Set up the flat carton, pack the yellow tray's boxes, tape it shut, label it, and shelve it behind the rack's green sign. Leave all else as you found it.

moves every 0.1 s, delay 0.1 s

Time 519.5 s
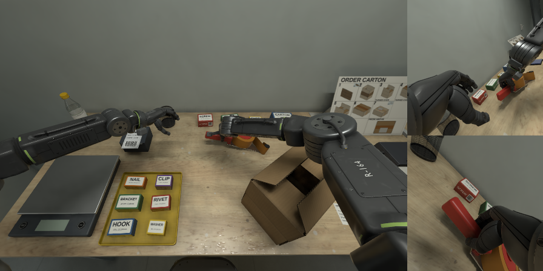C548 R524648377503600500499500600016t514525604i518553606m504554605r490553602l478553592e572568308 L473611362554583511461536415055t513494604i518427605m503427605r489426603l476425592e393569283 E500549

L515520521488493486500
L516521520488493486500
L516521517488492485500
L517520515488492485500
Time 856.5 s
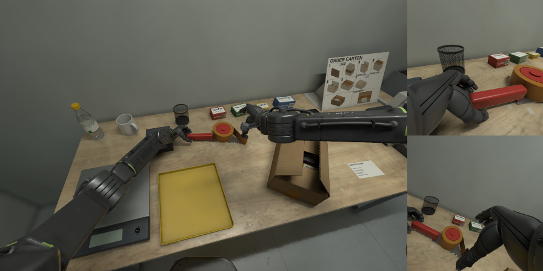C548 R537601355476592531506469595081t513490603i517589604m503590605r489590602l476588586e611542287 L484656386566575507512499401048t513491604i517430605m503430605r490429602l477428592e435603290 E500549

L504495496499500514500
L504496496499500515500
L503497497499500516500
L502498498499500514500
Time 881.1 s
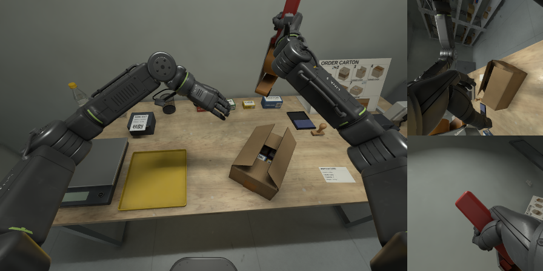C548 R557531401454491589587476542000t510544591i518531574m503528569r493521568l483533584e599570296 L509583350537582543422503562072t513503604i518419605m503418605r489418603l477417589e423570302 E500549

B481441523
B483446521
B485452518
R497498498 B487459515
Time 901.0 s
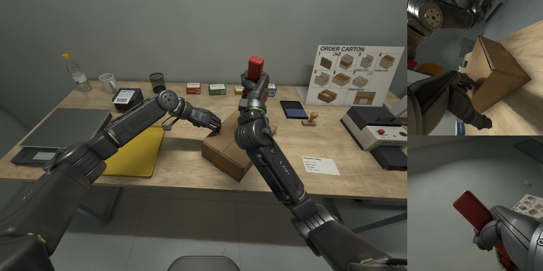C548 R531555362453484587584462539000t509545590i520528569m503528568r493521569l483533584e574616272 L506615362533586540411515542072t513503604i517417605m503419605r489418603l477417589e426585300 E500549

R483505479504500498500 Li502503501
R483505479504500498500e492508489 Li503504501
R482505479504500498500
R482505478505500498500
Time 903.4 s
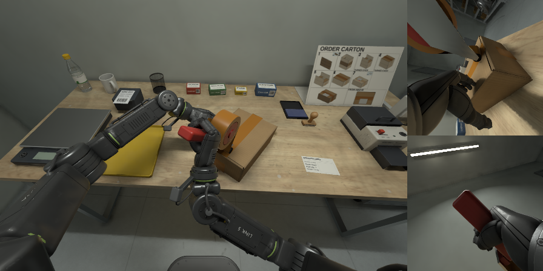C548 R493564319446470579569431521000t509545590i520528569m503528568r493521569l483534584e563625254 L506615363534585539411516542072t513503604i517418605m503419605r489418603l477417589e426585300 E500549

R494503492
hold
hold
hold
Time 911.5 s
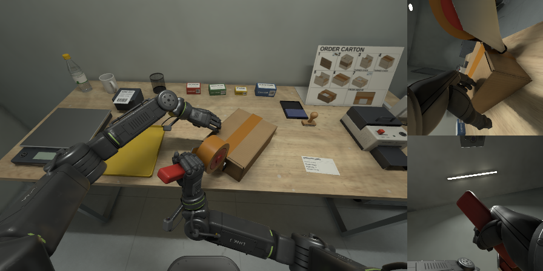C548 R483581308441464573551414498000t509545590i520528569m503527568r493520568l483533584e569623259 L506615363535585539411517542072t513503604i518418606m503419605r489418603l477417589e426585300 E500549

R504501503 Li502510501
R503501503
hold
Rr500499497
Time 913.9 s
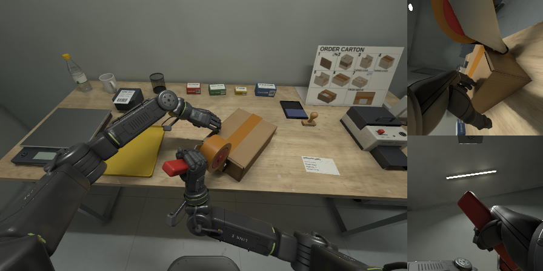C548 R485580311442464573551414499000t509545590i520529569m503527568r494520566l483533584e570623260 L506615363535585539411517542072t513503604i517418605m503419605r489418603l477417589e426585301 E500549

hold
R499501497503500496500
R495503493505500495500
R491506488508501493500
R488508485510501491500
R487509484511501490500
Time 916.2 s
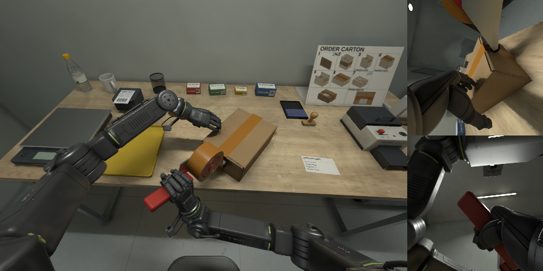C548 R474590298432459561529409471000t509545590i520529569m503527568r494520566l483533584e570621264 L506615363535585539411517542072t513503604i518418605m503419605r489418603l477417589e426585300 E500549

R503501502
R503502502502499499500
R503503503
R503504503
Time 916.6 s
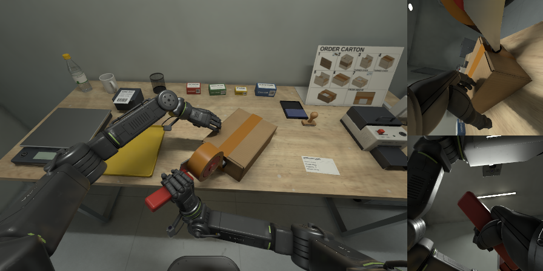C548 R475591299432458560530409471000t509545590i520529569m503527568r494520566l483533584e570621265 L506615363534585539411516542072t513503604i518418605m503419605r489418603l477417589e426585301 E500549

hold
R503502502
R503501502 Li503510502
hold
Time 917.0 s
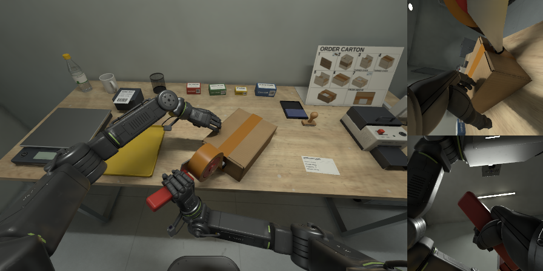C548 R475592299432458560530409471000t509545590i520529569m503527568r494520566l483533584e570621265 L506615363534585539411517542072t513503604i518418605m503419605r489418603l477417589e426585301 E500549

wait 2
R503501501
R503502502
R502504502
R502506502
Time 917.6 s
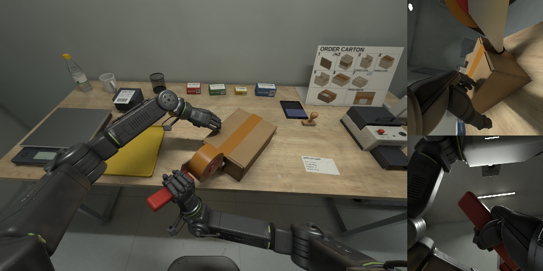C548 R475592299432458560530409471000t509545590i520529569m503527568r494520566l483533584e570621265 L506615363534585539411516542072t513503604i518418605m503419605r489418603l477417589e426585301 E500549

R502507502
R503507503
R503506503
R504506503 Li503511501
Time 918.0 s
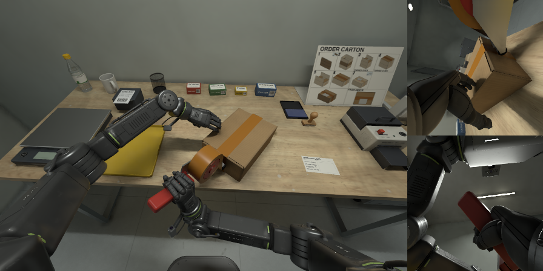C548 R475595299432458560530409471000t509545590i520529569m503527568r494520566l483533584e570621265 L506615363534585539411516542072t513503604i518418605m503419605r489418603l477417589e426585301 E500549

R503506502
R503505502
hold
hold
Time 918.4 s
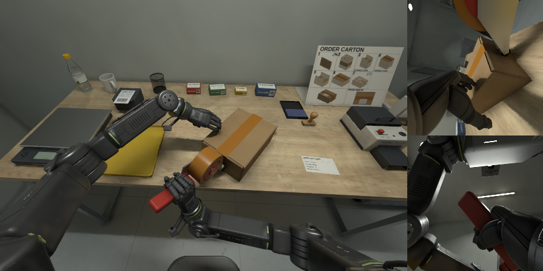C548 R475596299432458560530409471000t509545590i520529569m503527568r494520566l483533584e570621265 L507615363534585539411516542072t513503604i518419605m503419605r489418603l477417589e426585301 E500549

hold
hold
R500497499501500498500
R498492496499500499500
R496483493497499501500
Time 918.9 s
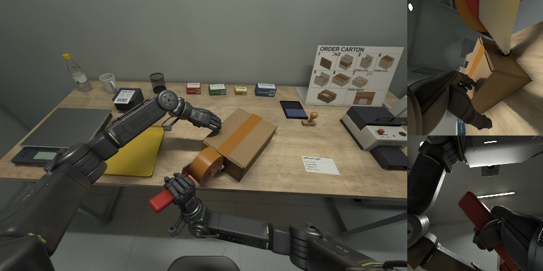C548 R475596299432459561530409472000t509545590i520529569m503527568r494520566l483533584e569621264 L506615363535585539411517542072t513503604i518418605m503419605r489418603l477417589e426585301 E500549

R495473492495499504500
R495465492494500505500
R496460493492500506500
R498456496492500507500
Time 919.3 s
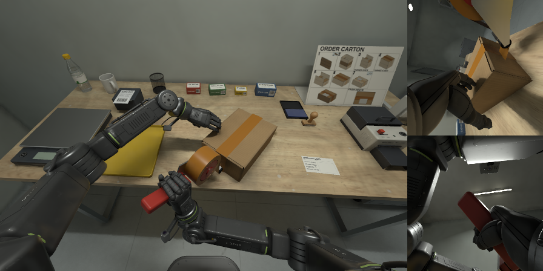C548 R473586296434459563536409479000t509545590i520529569m503527568r494520566l483533584e567623262 L506615363535585539411517542072t513503604i518419605m503419605r489418603l477417589e426585301 E500549

R500453499491500507500e485506488 Li503510502
R503453502491500507500
R506453505491500507500
R510453510491500508500
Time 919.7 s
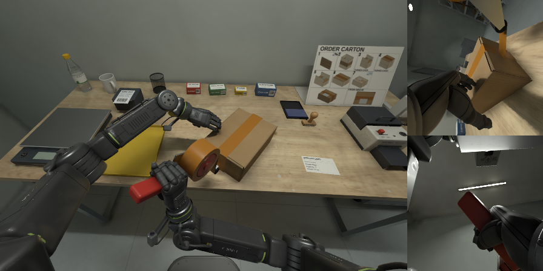C548 R473571297438461568544411489000t509545590i520529569m503527568r494520566l483533584e563625258 L506615363535585539411517542072t513503604i518418606m503419605r489418603l477417589e426585301 E500549

R513452514490500509500
R517451518489500509500
R520451521488500509500 Li503510501
R522451523488500510500
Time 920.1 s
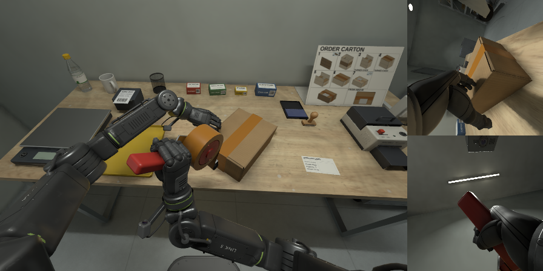C548 R478555303442463573554416500000t509545590i520529569m503527568r494520566l483533584e556626256 L506615363535585539411517542072t513503604i518418606m503419605r489418603l477417589e426585301 E500549

R524453525488501510500e466499495
R525458527488501510500e471495508 L501505501
R526463530488501510500e479491521 L500502501
R528470532488500510500e490488533 L500498501
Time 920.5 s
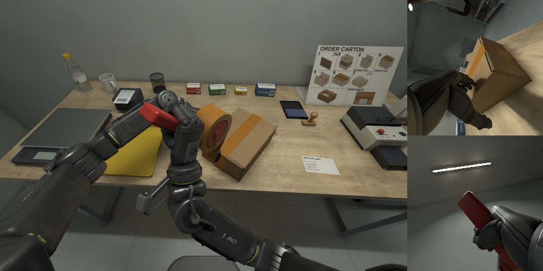C548 R486541312447467578564424511000t509545590i520529569m503527568r494520566l483533584e546625257 L506614363534585539411516542072t513503604i518418605m503419605r489418603l477417589e426585301 E500549

R531475535487500510500e499485540 L499493501
R533480538487500510500e511481548 L497487502
R534483539487501510500e520476552 L495480503
R531488535489501508500e523476545 L494474504i499497500
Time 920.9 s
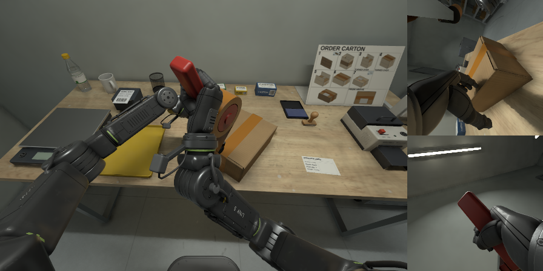C548 R496534324450471582573435522000t509545590i520529569m503527568r494520566l483533584e548619270 L505611363533586540410515542067t513503604i521428607m503419605r489418603l477417589e425582300 E500549

R525492528491501506500e517482531 L492472506i497492499
R516496517494501503500 L492474506i497491499
Re503495508 L492479506
R503499502 L495487503
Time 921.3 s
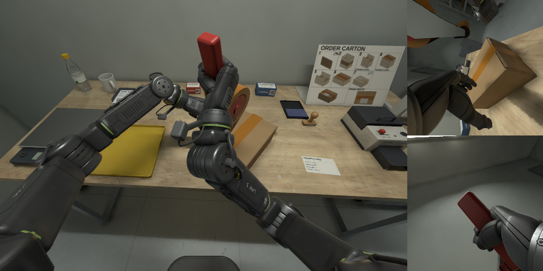C548 R502532331452475584577442527000t509545590i520529569m503527568r494520566l483533584e552615277 L502603365532586540410514542071t513503604i518419606m503419605r489418603l477417589e424578302 E500549

hold
hold
R501499499499500500500
hold
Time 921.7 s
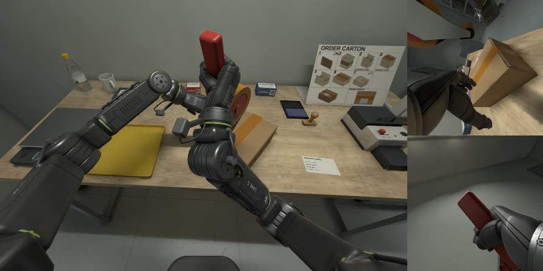C548 R502532331452476584577442527000t509545590i520529569m503527568r494520566l483533584e552615278 L502601366532586540410514542072t513503604i518418606m503419605r489418603l477417589e424577302 E500549

hold
R500499498
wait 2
R500499497 L501499499
hold
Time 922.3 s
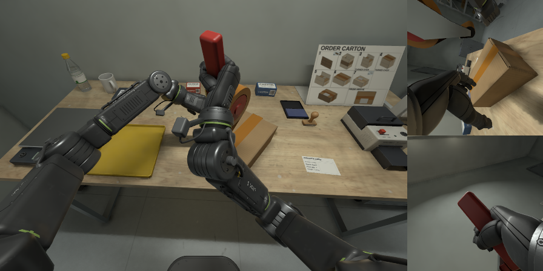C548 R502532331452476585577442527000t509545590i520529569m503527568r494520566l483533584e552615277 L502601366532586540410514542072t513503604i518418606m503419605r489418603l477417589e424577302 E500549

hold
hold
R500499498 L501500498
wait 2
R500497498e502496502 L501498499
R500492498e501491502 L501492499e501490501
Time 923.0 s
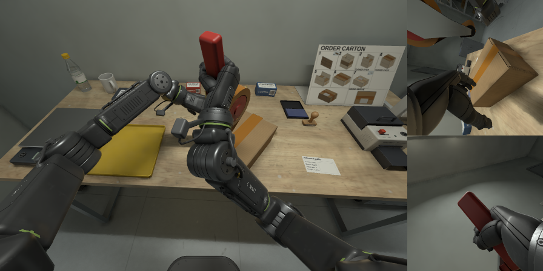C548 R502532331452476585577442527000t509545590i520529569m503527568r494520566l483533584e552615277 L502602366532586540410514542072t513503604i518418606m503419605r489418603l477417589e424577302 E500549

R500484498e501483502 L501484499e501482501
R501475499e500476503 L500475498e501476501
R501467498e498471505 L500468498e501472501
R501468498e498470504 L500468498e502472501
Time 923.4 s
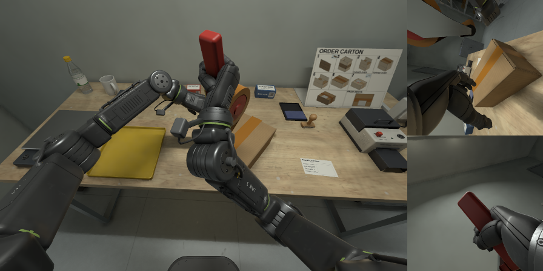C548 R502532331452476585577442527000t509545590i520529569m503527568r494520566l483533584e551615278 L502601366532586540410514542072t513503604i518418606m503419605r489418603l477417589e424577302 E500549

R500470498e499471503 L500471499e502472501
R500472499e500472502 L500472499e502473501
R500473499e500473501 L501473499e502474501
R501473499e500473501 L501473498e502474501
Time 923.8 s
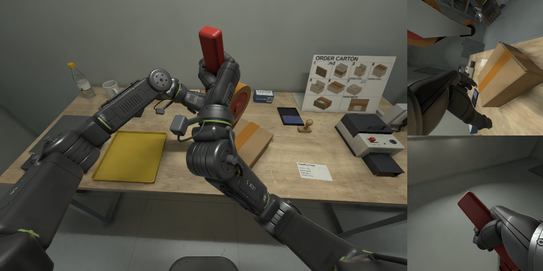C548 R502531331452476585577442527000t509545590i520529569m503527568r494520566l483533584e551614278 L502600366532586540410514542072t513503604i518418606m503419605r489418603l477417589e424576303 E500549

R501474498e501473501 L501474498e502475500
R501474498e502473501 L500475498e502475500
R501477498e503474499 L500477498e502476500
R501482499e505478497 L500483498e502479500
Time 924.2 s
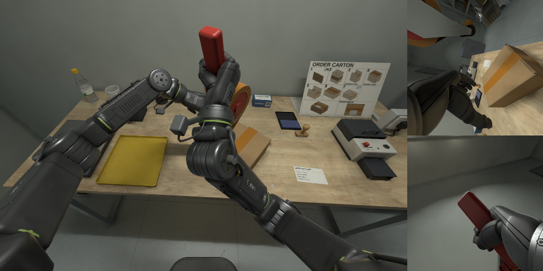C548 R502531331452476585577442527000t509545590i520529569m503527568r494520566l483533584e551614278 L502600366532586540410514542072t513503604i518418606m503419605r489418603l477417589e424576303 E500549

hold
hold
R500498498 L501498499
hold
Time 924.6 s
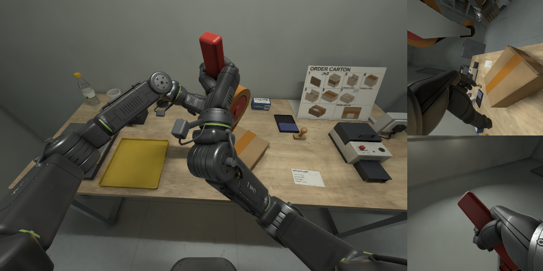C548 R502533331452476585577442527000t509545590i520529569m503527568r494520566l483533584e552615277 L502602366532586540410514542072t513503604i518418606m503419605r489418603l477417589e424577302 E500549

hold
hold
hold
B502503499
B505510498
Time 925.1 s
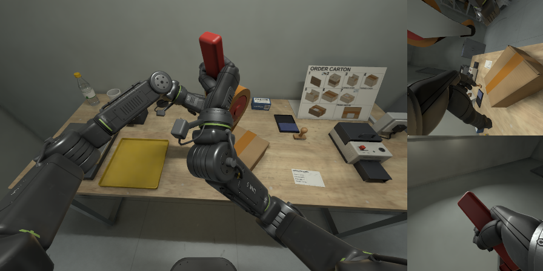C548 R502533331452476585577442527000t509545590i520529569m503527568r494520566l483533584e552615277 L502602366532586540410514542072t513503604i518418606m503419605r489418603l477417589e424577303 E500549

B509519497
B514528495
B518535494
B522542493
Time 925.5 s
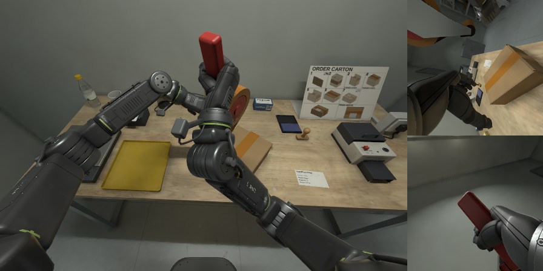C548 R502533331452476584577443527000t509545590i520529569m503527568r494520566l483533584e548615279 L502602366532586540410514542072t513503604i518418606m503419605r489418603l477417589e421577304 E500549

B525549492
B528554490
B530558490
B531561490
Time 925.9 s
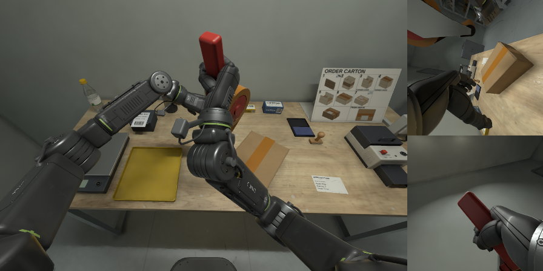C548 R502533331452476585577442527000t509545590i520529569m503527568r494520566l483533584e548615279 L502602366532586540410514542072t513503604i518418606m503419605r489418603l477417589e421577305 E500549

B532563489
B533563489
B533563489
B531561490
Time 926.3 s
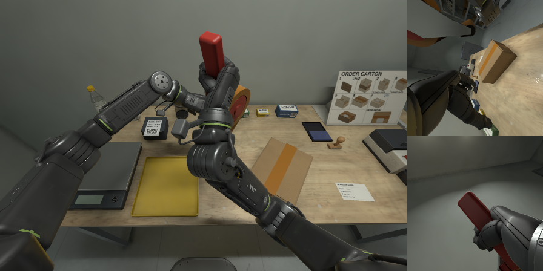C548 R502533331452476585577442527000t509545590i520529569m503527568r494520566l483533584e549615279 L502602366532586540410514542072t513503604i518418606m503419605r489418603l477417589e421577304 E500549

B529558490
B527553491
L502498497 B525548491
B522541493
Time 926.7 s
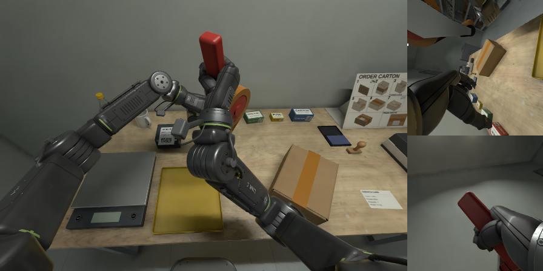C548 R502533331452476585577442527000t509545590i520529569m503527568r494520566l483533584e551615278 L503602366532586540410514542072t513503604i518418606m503419605r489418603l477417589e423577303 E500549

B518534494
B513527495
B509519497
B505509499
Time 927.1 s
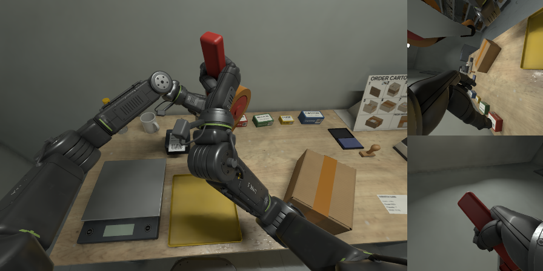C548 R503533330452476585577442527000t509545590i520529569m503527568r494520566l483533584e552615276 L503602365532586540411514542072t513503604i518418606m503419605r489418603l477417589e424577302 E500549

hold
hold
hold
hold
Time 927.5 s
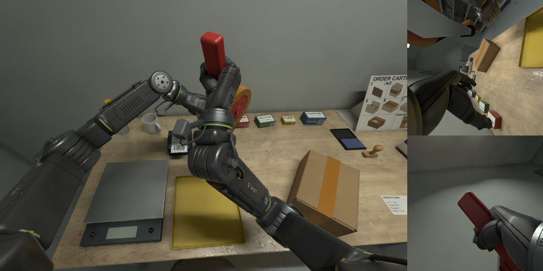C548 R502533331452476585577443527000t509545590i520529569m503527568r494520566l483533584e552615277 L502602366532586540410514542072t513503604i518418606m503419605r489418603l477417589e424577302 E500549

hold
R503502504498498499500 L494499498503501502500t500496500i500502500m500503500r500502500l500503501
R511507508495497498500 L491499496505503505500t500490500i500508500m500509500r500508500l500507503
R522515516491494498500e533498502 L485499493509504508500t500487500i500511500m500512500r500511500l500509503
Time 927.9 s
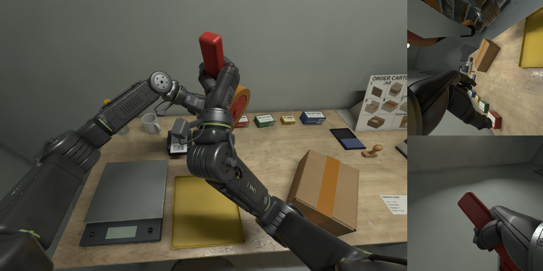C548 R503533332451477584577443528000t509545590i520529569m503527568r494520566l483533584e554615277 L502602366532586541411513543068t513501604i518420606m503420605r489419602l477419589e423577302 E500549

R528522523488493497500 L481501491512505511500t500488500i500510500m500512500r500511500l500509502
R532525528486491497500e551494500 L477502490514506512500t500490500i500510500m500510500r500511500l500507501
R532526529485491496500 L476503490514507513500t500496500i500504500m500505500r500505500l500504500
R531528529484491496500 L476503490514507513500t500497500i500504500m500504500r500505500l500504500
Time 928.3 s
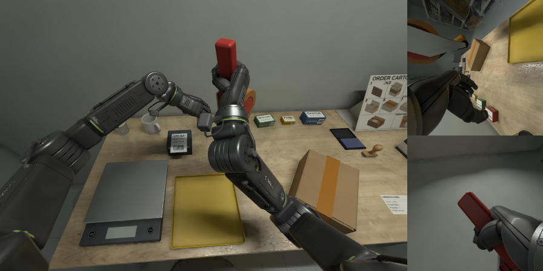C548 R511541340444489582572446542000t509545590i520529569m503527568r494520566l483533584e568614277 L494602364524583551413496548041t513487604i518433606m503434605r489433603l477430592e416575300 E500549

R530530529484491496500e551487494 L477503489514507513500m500501500l500504500
R530531528484491496500 L478503489514506513500t501490499i500507499m500503500
R529531527484491496500 L479503489514506512500t500499500i500502500m500501500
R529532525484491497500e547480492 L481505489514506512500t500491499i500506499m500503500
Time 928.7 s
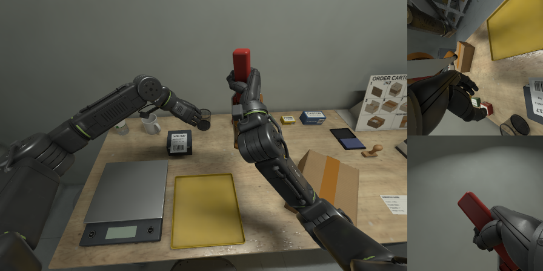C548 R520552350435505576565452559000t509545590i520528569m503527568r494520566l483533584e584611274 L487603361517577562419475552032t513482604i517437605m503437605r489436603l477434592e409573296 E500549

R529533523485491496500 L482506489514507513500t499503500i500499500m500499500
R529534523488491493500 L482506489514507513500m500499500
R530533524491491489500 L483506489514507513500
R530533526494492487500 L485506489514506512500
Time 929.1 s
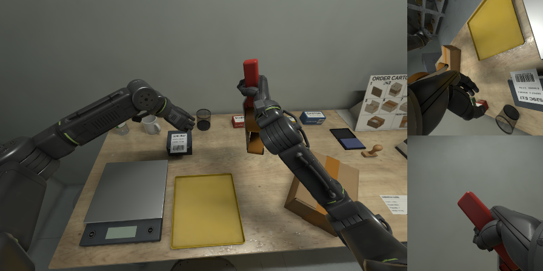C548 R529564358428519566556459572000t509545590i520528569m503527568r494520566l483533584e598604270 L480605358512567573428455553033t512483604i518438605m503437605r489436603l477434592e404573292 E500549

R531532527496492485500e536468497 L487506489514506512500
R531533526497492485500 L489507489513506513500
R531534524497492484500 L490507488514506513500
R530535522497492484500 L491509488514506513500
